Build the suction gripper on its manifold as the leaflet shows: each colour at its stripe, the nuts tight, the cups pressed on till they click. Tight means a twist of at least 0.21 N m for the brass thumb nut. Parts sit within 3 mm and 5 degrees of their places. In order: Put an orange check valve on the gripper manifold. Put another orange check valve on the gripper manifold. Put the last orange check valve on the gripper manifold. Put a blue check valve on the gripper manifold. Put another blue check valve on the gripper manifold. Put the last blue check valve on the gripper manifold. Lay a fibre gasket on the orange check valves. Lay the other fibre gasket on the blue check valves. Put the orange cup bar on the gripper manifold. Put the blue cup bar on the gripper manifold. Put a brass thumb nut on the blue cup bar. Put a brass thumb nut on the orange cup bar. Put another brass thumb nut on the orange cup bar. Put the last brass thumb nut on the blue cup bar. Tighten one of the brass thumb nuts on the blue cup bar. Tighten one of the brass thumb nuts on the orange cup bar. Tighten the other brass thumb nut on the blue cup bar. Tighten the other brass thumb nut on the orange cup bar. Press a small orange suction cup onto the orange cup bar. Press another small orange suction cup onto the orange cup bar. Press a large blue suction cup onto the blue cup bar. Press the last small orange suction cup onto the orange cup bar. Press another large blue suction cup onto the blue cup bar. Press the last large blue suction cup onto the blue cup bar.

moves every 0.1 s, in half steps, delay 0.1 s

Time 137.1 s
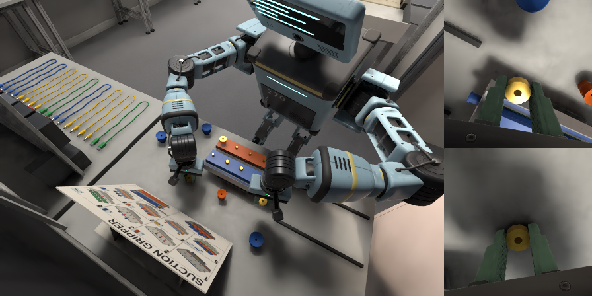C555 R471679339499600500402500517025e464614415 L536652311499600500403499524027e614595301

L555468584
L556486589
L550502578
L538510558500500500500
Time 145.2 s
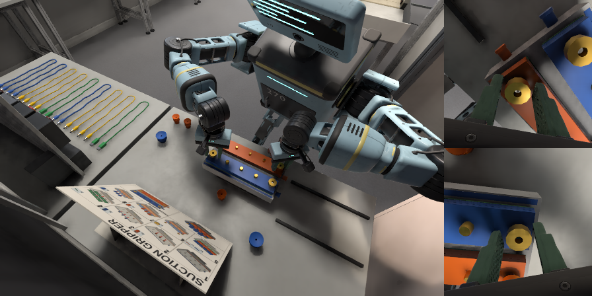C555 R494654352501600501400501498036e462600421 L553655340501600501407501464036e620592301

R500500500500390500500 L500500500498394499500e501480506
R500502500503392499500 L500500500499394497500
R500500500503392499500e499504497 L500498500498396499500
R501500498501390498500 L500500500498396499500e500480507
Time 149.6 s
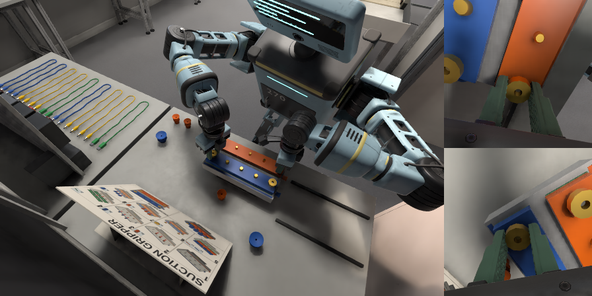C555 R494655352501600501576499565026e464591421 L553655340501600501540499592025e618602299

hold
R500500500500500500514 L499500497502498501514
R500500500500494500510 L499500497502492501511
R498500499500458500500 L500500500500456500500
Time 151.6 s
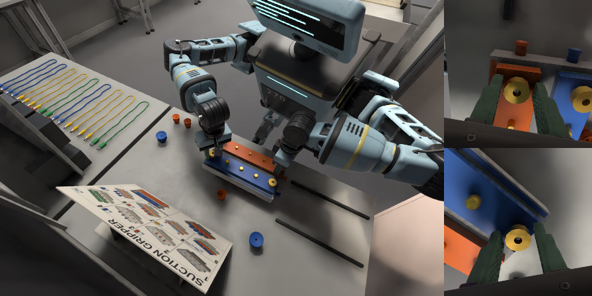C555 R494655352501600501417501444036e461602421 L553655340501600501460501409036e620591302

R500500500500398500500 L500500500500394500500
R500500500503398499500 L500500500500394500500
R500502500503400499500e501506498 L500500500498394499500e501482506
R501500498500400500500 L500500500499394497500
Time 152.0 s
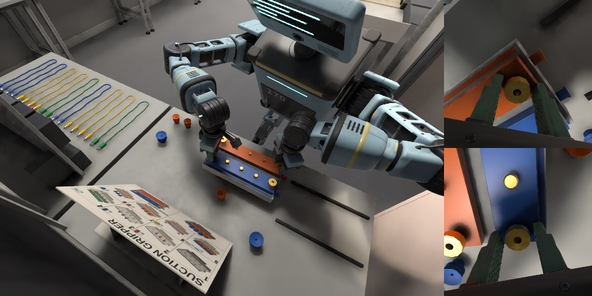C555 R494655352501600501470501405036e461604421 L553655340500600501528501404036e620589302

R500498500500398500500 L500500500499394497500e497480508
R500500500501398498500 L500500500498396499500
R500500500501398498500e499502502 L500498500498396499500
R500502500501398498500 L499500502499394497500
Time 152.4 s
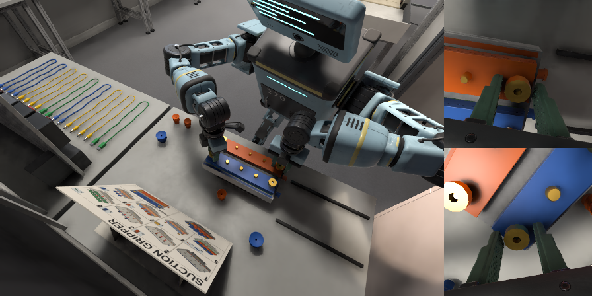C555 R494655352501600501553500415036e461605421 L553655340500600501593500463036e620583304

R500500500500406500480 L500500500499400497480e498476511
R500502500500442500500 L500500500500438500500
R503498499500484500500 L500498500500486500500
R501498498500538500500 L499500502500542500500
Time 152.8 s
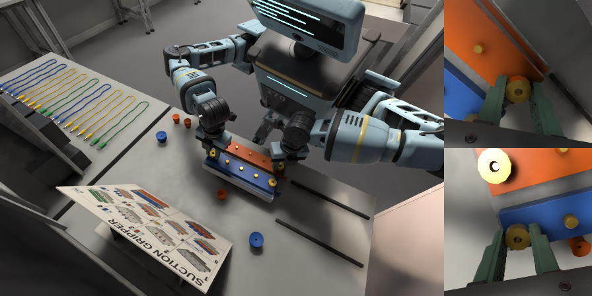C555 R494655352500600501585500447027e461606421 L553655340501600501600499509027e620580306

R501498498497582501500e500494500 L499500502501584503500
R501498498499600502500 L500500500501604503500e504520491
R501498498499604502500 L500500500502608501500
R501500498497604501500 L500500500502608501500
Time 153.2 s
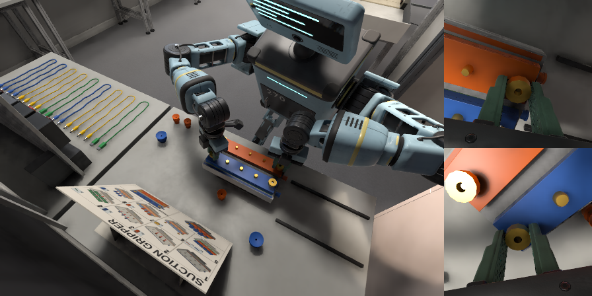C555 R494655352501600501541501409027e461605421 L553655340501600501587499450027e619584304

R501500498499604502500 L502500501503608502500e505520492
R501500498499604502500 L502500501503606502500
R501500498499602502500e501486503 L503500499503606502500
R501500498499602502500 L503500499503606502500
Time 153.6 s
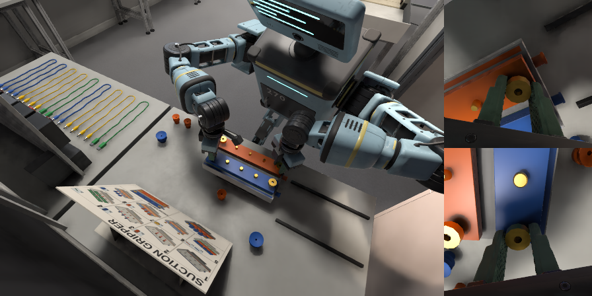C555 R494655352501600501465502406027e461604421 L553655340501600500524500403027e619587303

R501500498498602503500 L503500499503606502500e505512496
R501500498498602503500 L501500498503606502500
R501500498498602503500e500488500 L501500498503606499500
R501500498498602503500 L502500497503606499500
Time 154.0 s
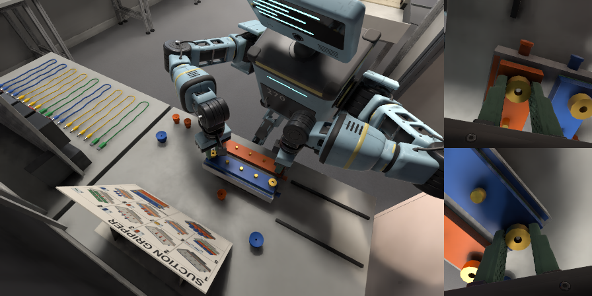C555 R494655352501600502406501466027e462601421 L553655340500600500438501422027e619592301

R501500498498600503500 L502500497503604499500
R501500498498600503500e502486501 L502500497502604501500e502514497
R501500498498602503500 L502500497502606501500
R501500498498602503500 L501500496502606501500
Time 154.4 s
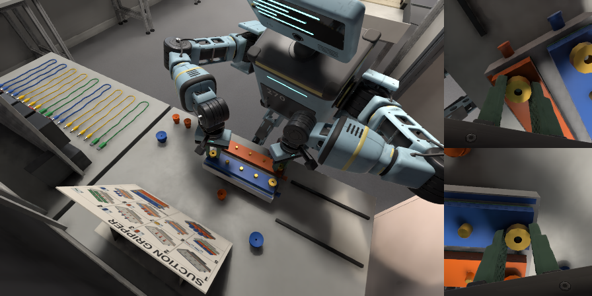C555 R494655352501600501409501541027e462599421 L553655340500600501400501490027e619595300

R501500498499602502500e504484501 L501500496502606501500e498508499
R499500497499602502500 L501500496502606501500
R498500499501602503500 L501500496501606503500
R498500499501602503500e504484501 L499500497501604503500
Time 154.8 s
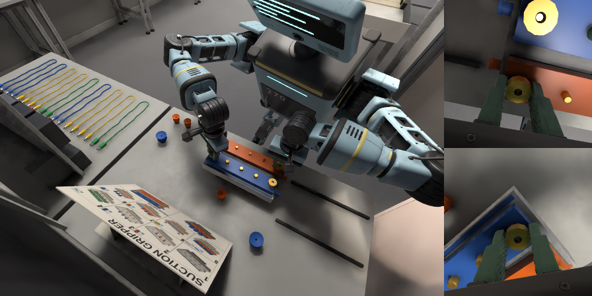C555 R494655352501600501454500589027e462597421 L553656340501600501418500557027e619597300

R498500499499602504500 L499500497502604501500e502510497
R498500499499602504500 L499500497503606502500
R498500499499602502500 L499500497503606502500
R500500500499602502500e504486501 L499500497503606502500e501510498
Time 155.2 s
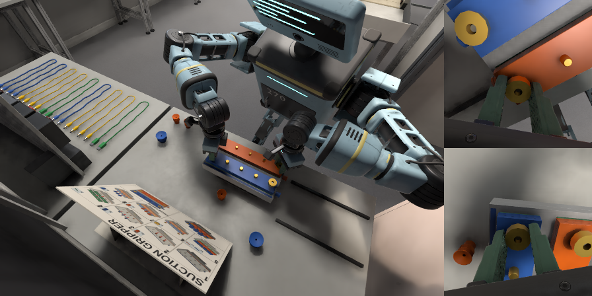C555 R494655352501600501530499596027e463594421 L553656340501600501484499599027e619600299

R498500499499594502500 L499500497503598502500
R500500500499558502500 L498500499502560501500
L498500499502522501500
hold
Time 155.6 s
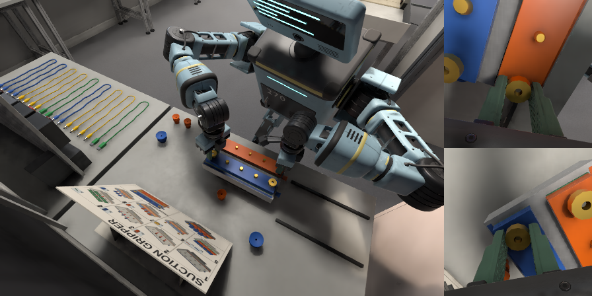C555 R494655352501600501575498566027e464592422 L553656340501600501540499592027e619603299

hold
R500500500499502502515 L498500499500500500515
R500500500499494502509 L498500499500492500509
R500500500500458500500 L500500500501454498500
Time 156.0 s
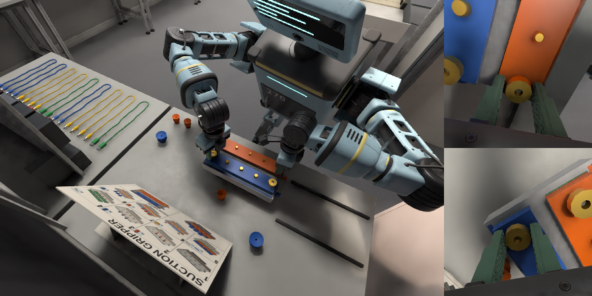C555 R494655352501600501575499566037e464592422 L553656340500600501540499592039e619603299

R500500500500420500500e498508499 L500500500501414498500e503488499
R498500499500402500500 L500500500500398500500
R500498500501398498500 L500498500498396499500
R500500500503398499500e498512499 L500500500498394499500e502486501
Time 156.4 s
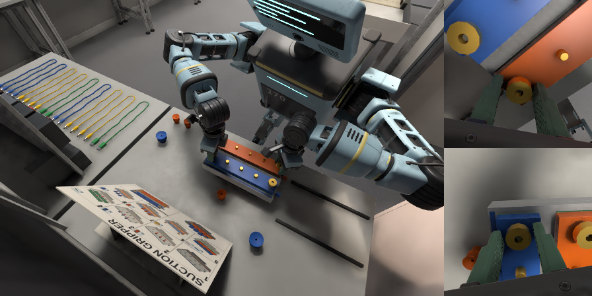C555 R494655352501600501515499599036e463595422 L553655340501600501469499595036e619601299

R498500499500398500500 L500500500498394499500
R500500500500398500500 L500500500499394497500e501484503
R500500500503400499500 L500500500501394498500
R500500500503400499500e501508496 L500500500500394500500
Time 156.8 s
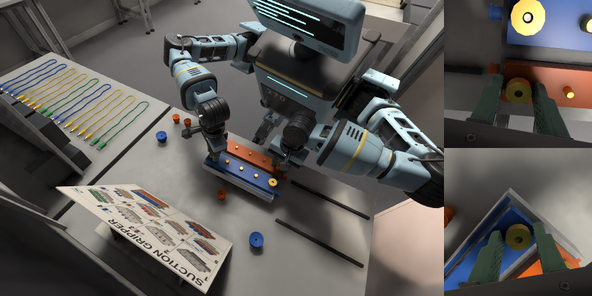C555 R494655352500600501442500582036e462598421 L553656340501600502410500543036e619598300

R500500500501398498500 L500500500498396499500
R500500500501398498500 L500500500498396499500e499484504
R500502500501398498500e498510499 L499500502498394499500
R500500500501398498500 L500498500498394499500
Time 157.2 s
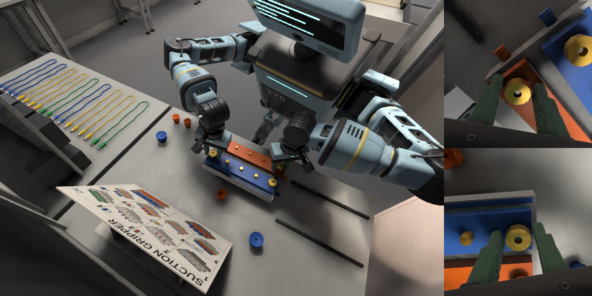C555 R494655352501600501402501518036e462600421 L553656340501600501406501466036e620594301

R500498500500398500500 L500500500498394499500
R500500500500400500500e498506499 L500502500501394498500e502484504
R500500500501400498500 L500500500501394498500
R500500500503398499500 L500498500498394499500
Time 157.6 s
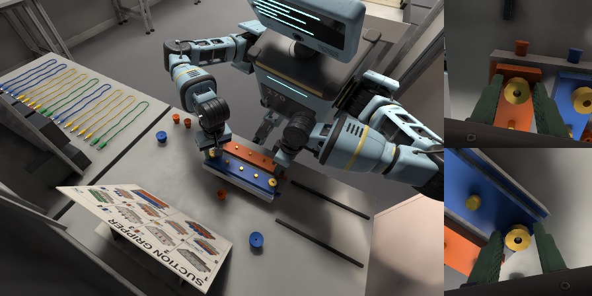C555 R494655352501600501417501445036e461602421 L553655340501600502460502408036e620591301

R500502500502398501500e499506497 L500500500498396499500e501482506
R501500498500398500500 L500500500498396499500
R500498500501398498500 L500500500498394499500
R500500500501398498500e500506500 L500500500499394497500e498482506
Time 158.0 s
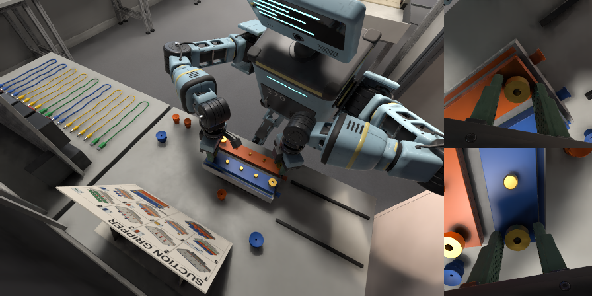C555 R494655352501600501479501402036e461604421 L553656340500600501537501407036e620588302

R500500500501400498500 L500500500499394497500
R500500500500400500500 L500498500498394499500
R500502500500398500500e500506500 L502500501498394499500e502480508
R500500500501398498500 L500500500498394499500
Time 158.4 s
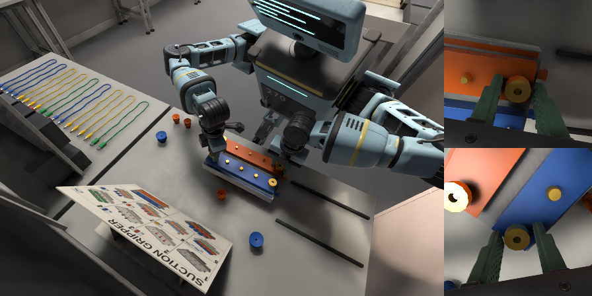C555 R494655352501600501553500415036e461605421 L553656340501600501593500463036e620584304

R500498500503406499481 L499500502498402499481
R500500500500440500500 L500500500500438500500
R501500498498484499500 L500500500500486500500e501492503
R501500498500538500500e501494498 L499500497500540500500
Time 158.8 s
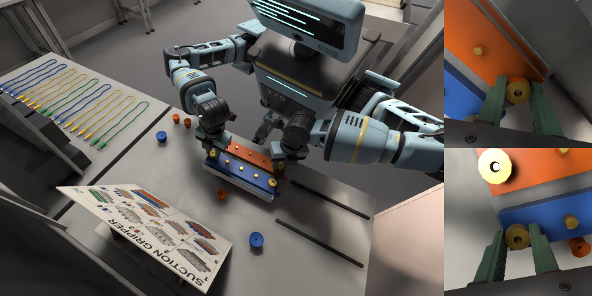C555 R494655352501600501584500447026e461607421 L553656340500600501600500508026e619581305

R501500498499582502500 L499500497502584501500e502514494
R501500498499600502500 L499500497502604501500
R501500498499602502500 L499500497501608503500
R501500498499602502500 L499500497501608503500e503520492
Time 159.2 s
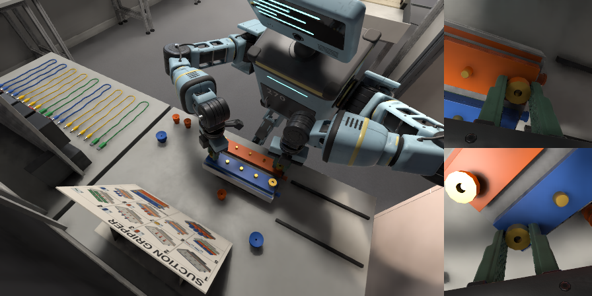C555 R494655352501600501541501409026e461605421 L553656340501600501586500450026e619584304

R501500498497602501500 L499500497501608503500
R501500498497602501500e499488504 L499500497501606503500
R501502498499602502500 L499500497502606501500
R501502498499602502500 L499500497503606502500
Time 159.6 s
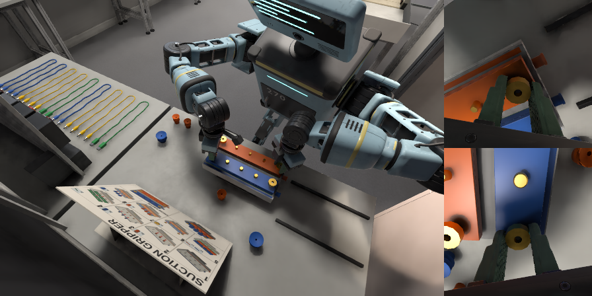C555 R494655352501600501457501410026e461603421 L553656340501600501514500401026e619589302

R501502498497602501500e502492501 L498500499503606502500e503518495
R501502498497602501500 L499500497502606504500
R501502498499602502500 L501500498502606504500
R501502498499602502500e503488499 L501500498503606502500e502514497
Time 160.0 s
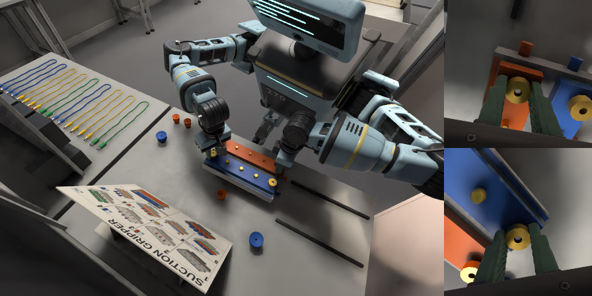C555 R494655352501600501410502457026e461602421 L553656340500600501447501415026e619592301

R501502498498602503500 L501500498502608501500
R501502498498602503500 L501500498502606501500
R501502498499602502500e503488499 L500500500502606501500e497514498
R501502498499600502500 L500500500500606500500
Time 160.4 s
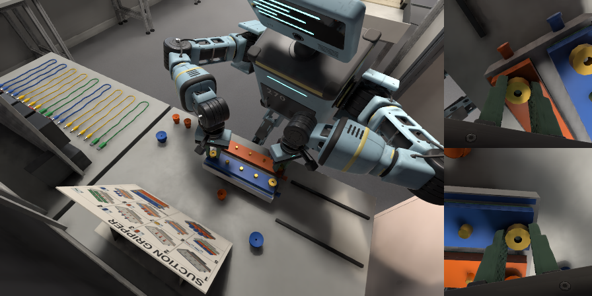C555 R494655352501600501409501541026e462599421 L553656340500600501400500490025e620596300

R501502498499600502500 L500500500502606501500e496508499
R500502500501602503500 L500500500502606501500
R500502500501602503500e504484501 L500500500502606501500
R500502500499602502500 L501500498502606501500e499516497
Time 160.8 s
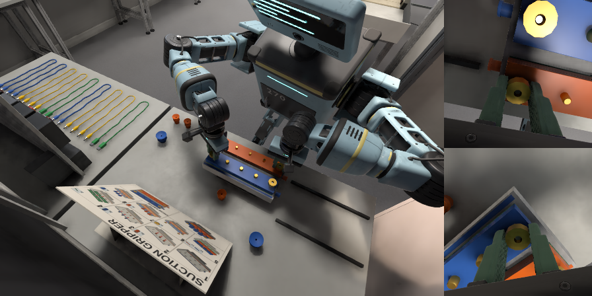C555 R494655352501600501463500593026e462597421 L553656340501600501424500565025e619599300

R500502500499602502500 L501500498502606501500
R500502500499602502500 L501500498503606502500e504512498
R500502500499602502500 L501500498503606502500
R500502500499602502500e504486501 L501500498503606502500e502508497
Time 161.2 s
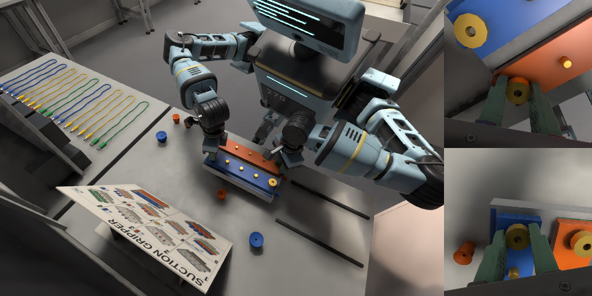C555 R494655352501600501530499596026e463595422 L553656340501600501484499599025e619601299

R500502500499594502500 L501500498503598502500
R500502500499558502500 L501500498502560501500
R500502500501520503500 L501500498502520501500
hold
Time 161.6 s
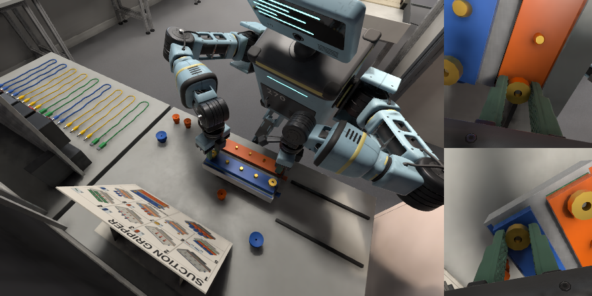C555 R494655352501600501575499566026e463592422 L553656340501600501540499592025e618602299

hold
R500502500500500500515 L501500498502500501515
R500502500500494500510 L501500498502494501511
R500502500500458500500 L501500498500456500500
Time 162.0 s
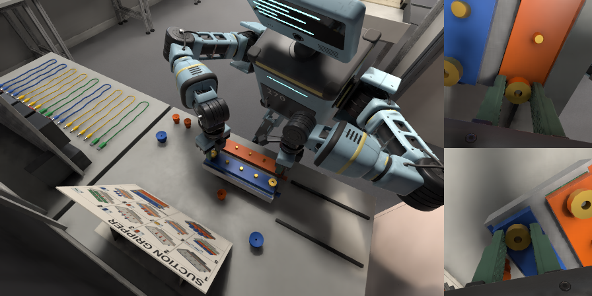C555 R494655352501600501575498566036e464592421 L553656340501600501540499592036e618603299

R500498500500418500500e497506501 L500500500501414498500e503490502
R500498500500400500500 L500500500501398498500
R500500500501398498500 L500500500498394499500
R500502500501398498500e497514498 L500500500498394499500e499484504
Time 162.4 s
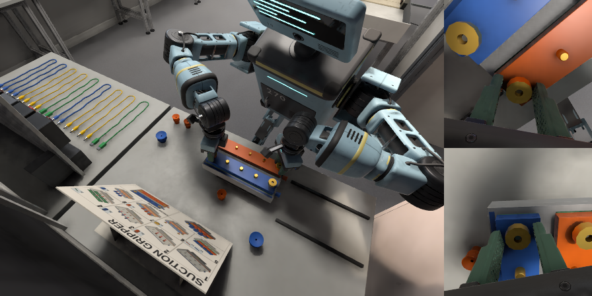C555 R494655352500600501524499597036e463594422 L553656340501600502479499598036e619601299

R498500499501400498500 L500500500498394499500
R500498500500400500500 L500500500498394499500
R501500498500398500500e498510499 L500500500500396500500e499486504
R500500500503398499500 L500500500501396498500
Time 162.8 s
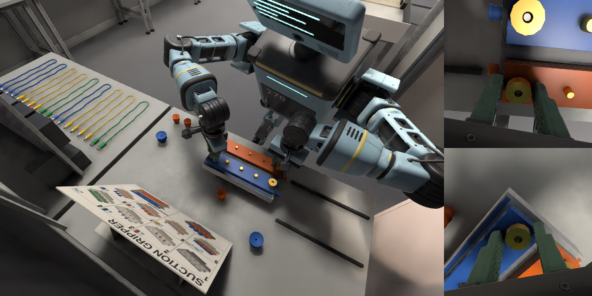C555 R494655352501600500450500587036e462598421 L553656340500600501415500553036e619599300

R500500500503398499500 L500498500499394497500
R500500500501398498500e498508499 L500500500498394499500e501488503
R500500500501398498500 L500500500498394499500
R500500500501398498500 L500500500498394499500e502482504
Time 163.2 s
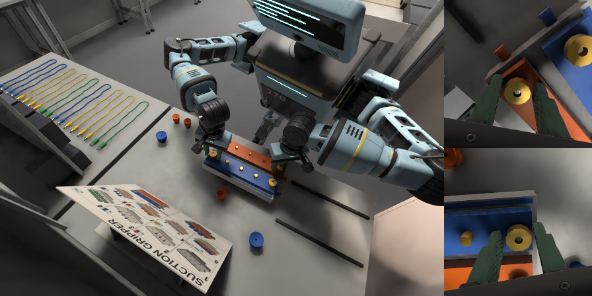C555 R494655352501600501402501518036e462600421 L553656340501600501406501466036e619595300

R500500500500398500500 L500500500498396499500
R500500500500400500500e498504499 L500500500500396500500
R500500500501400498500 L500500500501394498500e502484504
R501500498503398499500 L500500500499394497500
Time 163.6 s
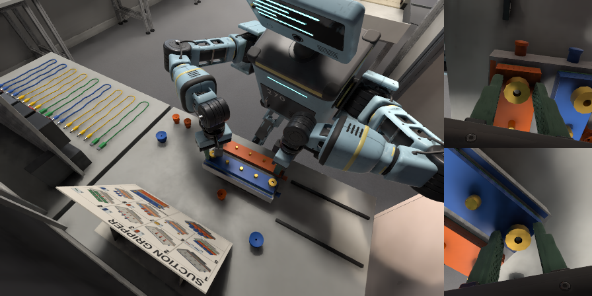C555 R494655352501600501417501444036e461602421 L553656340501600502459502409036e620592301

R500500500500398500500 L499500502498394499500
R500502500501398498500 L500500500498394499500e501484506
R500500500501398498500 L500498500498394499500
R500500500500398500500e501504498 L500500500498396499500e500480507
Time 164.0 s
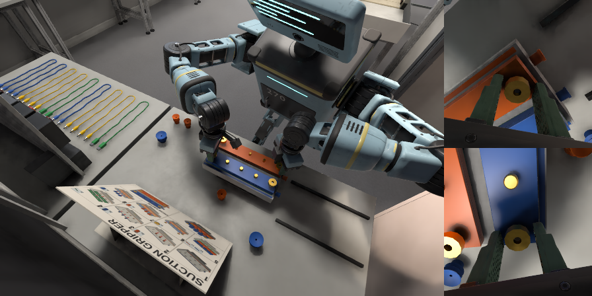C555 R494655352501600501470501404036e461604421 L553656340500600501528501404036e620589302

R500500500500398500500 L500500500499396497500
R500498500500398500500 L500500500499394497500
R500500500503398499500e501504498 L500500500498394499500e500480507
R500500500503400499500 L500500500498394499500
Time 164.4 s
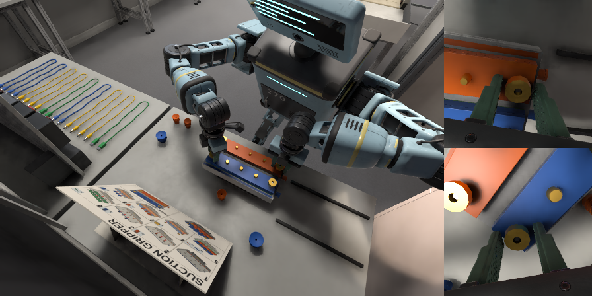C555 R494655352501600501546500411036e461606421 L553656340501600501588500453036e619586303

R500500500500406500480 L500500500498402499480
R500502500500440500500 L500500500500438500500e500486507
R500500500500486500500 L500500500500486500500
R503500499500540500500e501492503 L500500500500542500500
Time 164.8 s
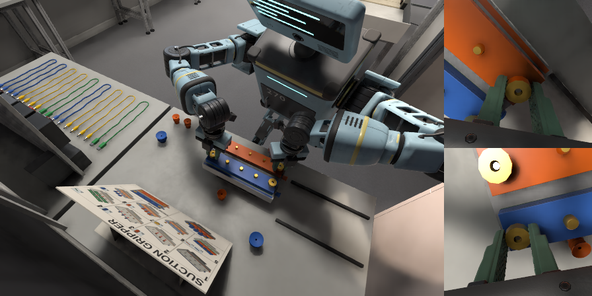C555 R494655352500600501585500448025e461607420 L553656340501600501600499508027e619582305

R503500499500582500500 L500500500502584501500
R503500499497600501500 L500500500502602501500
R503500499497602501500e499492502 L500500500502606501500
R503500499499602502500 L500500500501606503500
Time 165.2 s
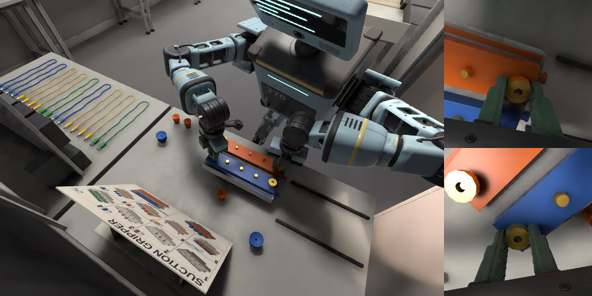C555 R494655352500600501542501409025e461606421 L553656340501600501586499449027e619584304

R503500499499604502500 L500500500502606504500e506518494
R503500499499604502500 L500500500503606502500
R503500499499604502500e502486501 L503500499503606502500
R501500498499604502500 L501500498503606502500
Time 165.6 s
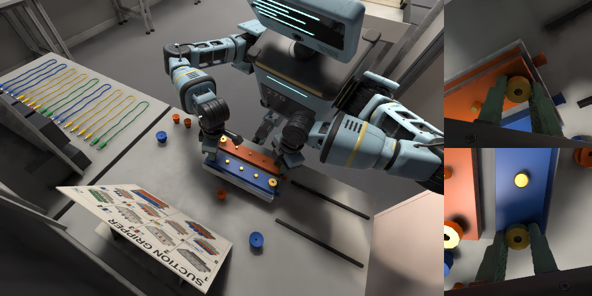C555 R494655352501600501458502409025e461604421 L553656340501600500513500401027e619589302

R501500498499604502500 L501500498503606502500
R501500498498602503500e502492501 L501500498503606502500e502516497
R501500498498602503500 L501500498503606499500
R501500498498602503500e500486500 L501500498503604499500
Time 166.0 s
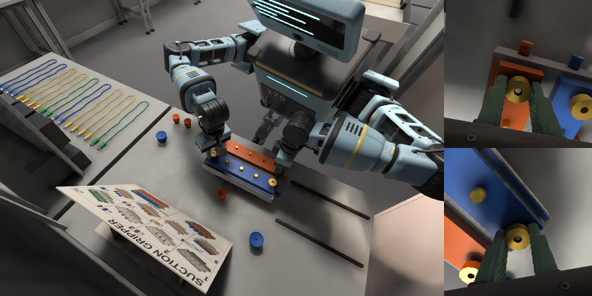C555 R494655352501600502410502456025e461602421 L553656340500600500445501416027e619592301

R501500498498602503500 L502500497503604499500
R501500498498600503500 L502500497502606501500e502514497
R501500498498600503500 L502500497502606501500
R499500497498602503500e502486501 L501500496502606501500e501508498
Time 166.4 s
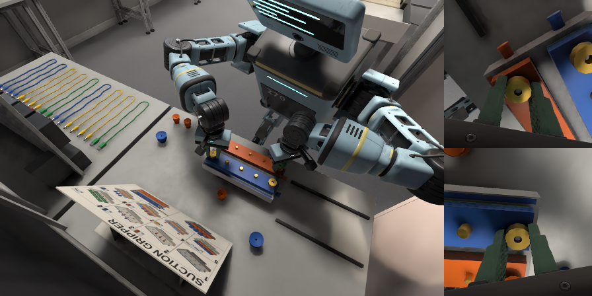C555 R494655352501600501405501531025e462601421 L553656340500600501402501481027e619595300

R499500497498602503500 L501500496502606501500
R499500497499602504500e504482501 L501500496502606501500
R499500497499602504500 L499500497501604503500
R498500499499602504500 L499500497501604503500
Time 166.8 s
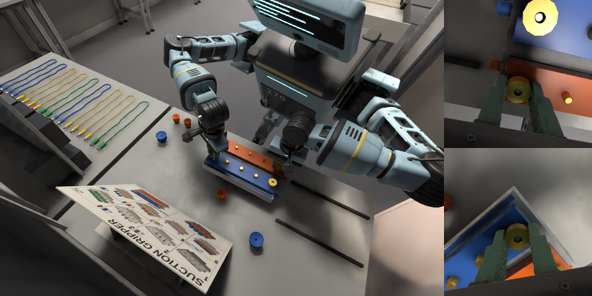C555 R494655352501600501463500593025e462597421 L553656340501600501424500565027e619599300

R498500499499602502500e504486501 L499500497502606501500e499508497
R498500499499602502500 L499500497503606502500
R498500499499602502500 L499500497503606502500
R498500499501602503500e506480502 L499500497503606502500e499512497
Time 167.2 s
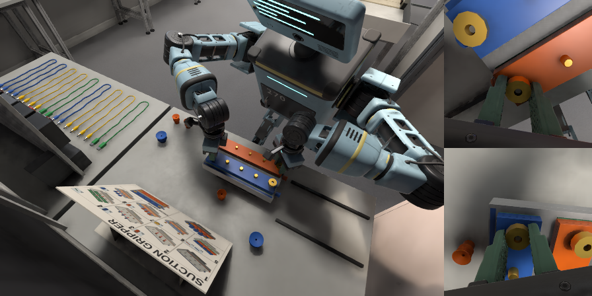C555 R494655352502600501538499593025e463595421 L553656340501600501495499600027e619602299

R498500499499594504500 L499500497503598502500
R498500499499558504500 L498500499502560501500
R499500502499520502500 L498500499502522501500
hold
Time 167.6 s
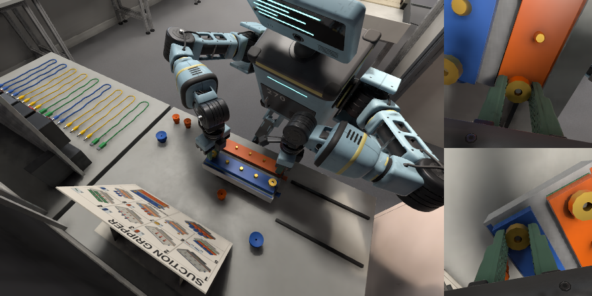C555 R494655351501600501574499567025e464592421 L553656340501600501540499591027e619603299

hold
R500500500499500502515 L498500499501498498514
R500500500499494502511 L498500499501492498509
R500500500500454500500 L498500499500456500500e502492501
